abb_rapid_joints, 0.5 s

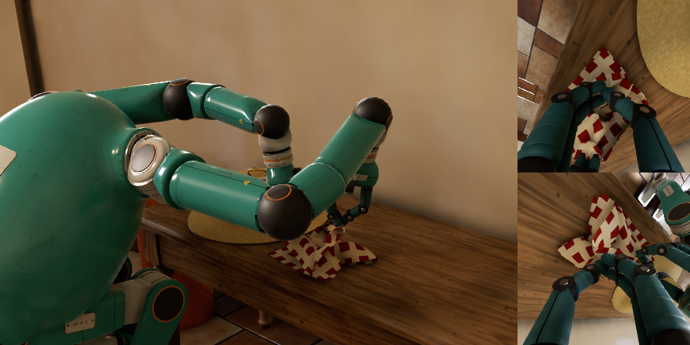R joints 3 86 62 107 -68 105 75, 426 -445 560, -7 33 -94, -57 76 31, 0, tips 0 -5 147, 12 5 147, -12 7 148. L joints 153 -12 -80 53 -84 83 128, 385 -339 519, 5 -10 -99, 86 51 -1, 0, tips 0 6 147, 12 -5 147, -12 -5 148. Torso joints 20. Camera -742 -1545 1243, 62 71 -34, 73 -68 -8
T_ROB_R: MoveAbsJ [3.1,86.0,61.8,107.5,-68.0,105.1,75.4], vmax, fine, tool0;
T_ROB_R: g_MoveTo 0.0;
T_ROB_R: Set_thumb [0.0,-5.0,146.9];
T_ROB_R: Set_index [11.5,4.5,146.6];
T_ROB_R: Set_middle [-11.5,6.5,148.1];
T_ROB_L: MoveAbsJ [153.3,-12.4,-79.6,53.0,-84.2,83.0,128.5], vmax, fine, tool0;
T_ROB_L: g_MoveTo 0.0;
T_ROB_L: Set_thumb [0.0,6.0,146.8];
T_ROB_L: Set_index [11.5,-5.4,147.0];
T_ROB_L: Set_middle [-11.5,-4.9,147.5];
Set_torso [19.5];

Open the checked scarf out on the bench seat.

T_ROB_R: MoveAbsJ [1.2,90.4,73.8,113.4,-77.9,108.5,86.7], vmax, fine, tool0;
T_ROB_R: g_MoveTo 0.4;
T_ROB_R: Set_thumb [0.0,9.4,140.2];
T_ROB_R: Set_index [11.5,-4.3,142.7];
T_ROB_R: Set_middle [-11.5,-5.7,142.9];
T_ROB_L: MoveAbsJ [157.3,-4.6,-76.2,59.2,-84.9,82.1,129.9], vmax, fine, tool0;
T_ROB_L: g_MoveTo 0.2;
T_ROB_L: Set_thumb [0.0,-8.9,139.9];
T_ROB_L: Set_index [11.5,3.8,142.9];
T_ROB_L: Set_middle [-11.5,6.4,142.4];
